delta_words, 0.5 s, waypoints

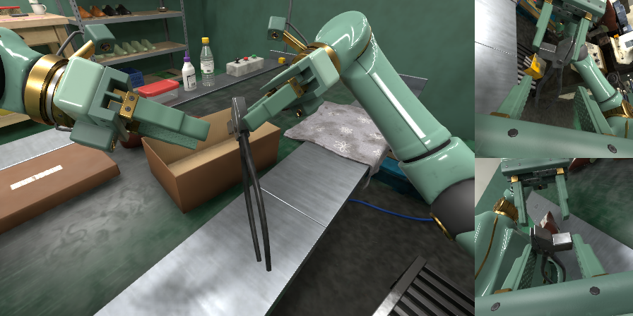R 11 148 273, -75 34 -56, -32 56 77, 49. L -54 145 235, 91 40 7, 34 -65 -68, 58. Head -3 37. Camera 1112, 0 61 80, 100 0 0

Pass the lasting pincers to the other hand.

R left 2 down 3 near 5 tipnear 3 ccw 2 tipleft 1 close 9 L right 2 tipaway 1 cw 1 tipright 1 close 2 E498500
